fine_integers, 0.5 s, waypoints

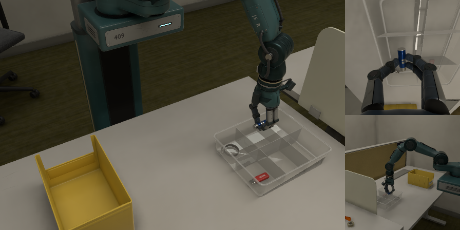R 531 203 90, 0 0 -100, 100 0 0, 10, tips 0 -13 121, 10 11 123, -10 11 123. Camera 1018 -356 707, -67 38 -64, 50 87 -1
53127,20321,9014,22238,22163,47,960,0,-1258,12140,967,1134,12262,-967,1148,12260

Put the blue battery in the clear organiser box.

53185,20273,6834,22241,22161,42,0,0,-298,11736,967,422,12022,-967,438,12019
